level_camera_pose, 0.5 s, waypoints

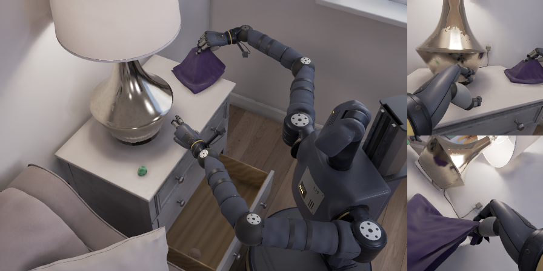R -14 1169 1511, -75 66 1, -60 -67 -43, 0, tips 15 40 126, 16 53 126, 6 45 63, -10 43 56, -22 42 51. L -48 1198 1096, 2 60 80, 82 44 -36, 58, tips 11 -22 124, 22 -104 125, 4 -87 125, -10 -43 56, -22 -42 51. Camera 2007, 1 75 66, 100 -1 0
R496792628425566501440433457000t500500500i500500500m500500500r500500500l500500500 L488800524502560580582544464058t500500500i500500500m500500500r500500500l500500500

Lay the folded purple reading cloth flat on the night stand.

R491771624436572526442476422000t504531486i506471486m500500501 Li500499499
